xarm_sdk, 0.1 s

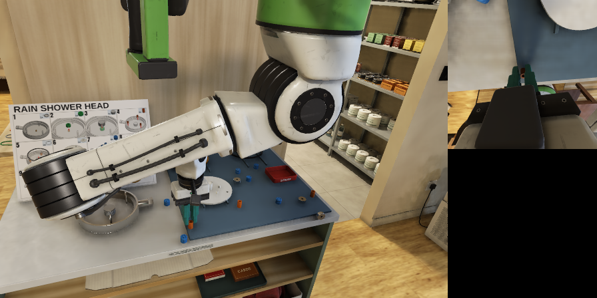R 606 61 887, 0 0 -100, -2 -100 0, 13. Base. Camera -5 287 1463, 78 -41 -47, -43 -90 7
arm.set_servo_cartesian([606.0, 60.6, 886.8, -180.0, 0.1, -1.1])
arm.set_gripper_position(118)
base.move(0.0, 0.0, 0.0)

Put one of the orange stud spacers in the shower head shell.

arm.set_servo_cartesian([606.1, 60.6, 890.1, -180.0, 0.0, -1.1])
arm.set_gripper_position(78)
